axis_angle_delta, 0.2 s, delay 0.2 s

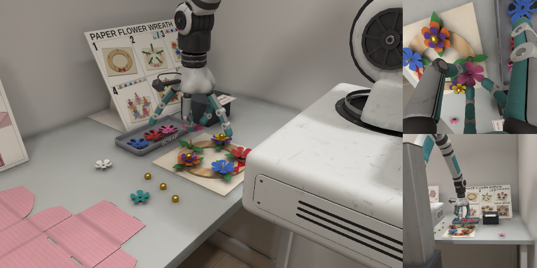R 496 -125 81, 0 -1 -100, 34 -94 1, 39, tips 0 -24 146, 98 -32 141, 17 24 146, -16 23 146, -98 -32 140. Base. Camera 16 496 442, 53 -72 -45, -80 -60 3

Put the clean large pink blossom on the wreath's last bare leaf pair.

position: 0.3 0.5 -1.5; rotation: 0.72 -0.67 -0.17 0.4; gripper: 2.3; thumb: 0.0 0.4 -0.2; index: 0.0 0.0 0.0; middle: -0.1 -0.2 -0.1; ring: 0.2 -0.2 -0.1; little: 0.0 0.0 0.0
base: 0.0 0.0 0.0
